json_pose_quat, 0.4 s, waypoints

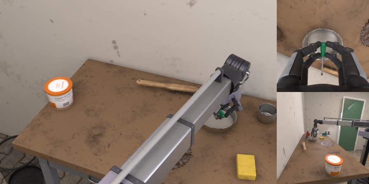R 967 -165 81, 15 14 -98, -71 71 0, 9, tips 19 -11 146, 18 14 146, -18 12 146, -18 -13 146. Camera -99 -341 1072, 69 33 -64, 40 -91 -4
{"arm": {"position": [0.967, -0.165, 0.081], "rotation": [0.095, -0.380, 0.919, 0.038], "gripper": 0.009, "thumb": [0.019, -0.011, 0.146], "index": [0.018, 0.014, 0.146], "middle": [-0.018, 0.012, 0.146], "ring": [-0.018, -0.013, 0.146]}}

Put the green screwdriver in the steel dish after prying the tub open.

{"arm": {"position": [0.968, -0.165, 0.038], "gripper": 0.000, "thumb": [0.019, 0.014, 0.132], "index": [0.018, -0.023, 0.123], "middle": [-0.018, -0.024, 0.122], "ring": [-0.018, 0.022, 0.125]}}
